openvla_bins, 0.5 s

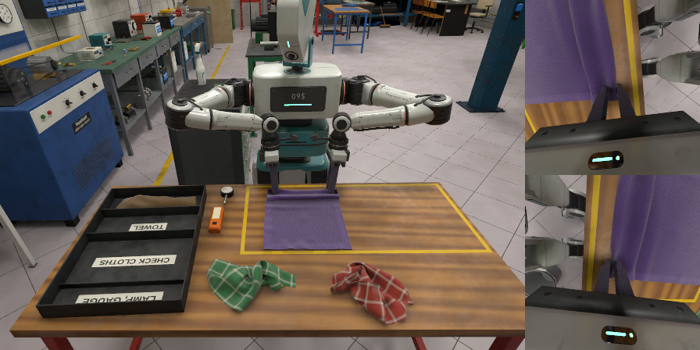R 49 56 1219, 11 91 40, -3 41 -91, 12. L 254 54 1212, -7 91 41, 3 -40 91, 21. Base. Camera 1535, -2 -85 -53

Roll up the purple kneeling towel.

128 125 131 129 128 128 15 128 126 131 127 128 128 14 128 128 128
